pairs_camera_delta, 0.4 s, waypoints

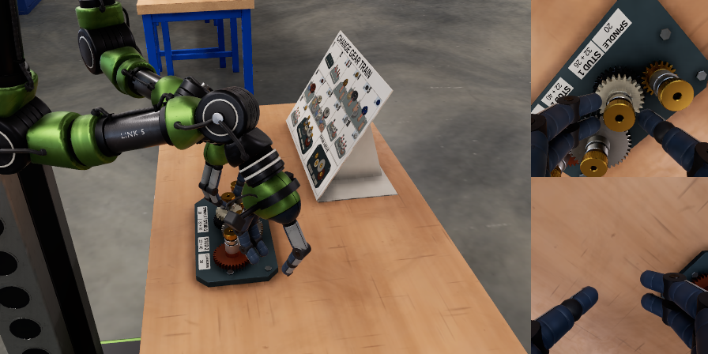R 11 125 806, 2 84 53, -79 -31 53, 38, tips 0 -28 145, 12 27 146, -12 27 146. L -77 37 1088, 2 84 54, 70 -40 59, 32, tips 0 25 145, 12 -24 147, -12 -24 146. Base. Camera 698, -2 -85 -53

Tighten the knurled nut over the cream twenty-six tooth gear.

R: position x=+0 y=+0 z=+0 grip=-1 thumb thumb_x=+0 thumb_y=+0 thumb_z=+0 index index_x=+0 index_y=-1 index_z=+0 middle middle_x=+0 middle_y=+0 middle_z=+0 | L: position x=+0 y=+0 z=+0 rotation rx=+0.0 ry=+0.0 rz=+0.1 grip=-14 thumb thumb_x=+0 thumb_y=-8 thumb_z=+0 index index_x=+0 index_y=+9 index_z=+0 middle middle_x=+0 middle_y=+7 middle_z=+0
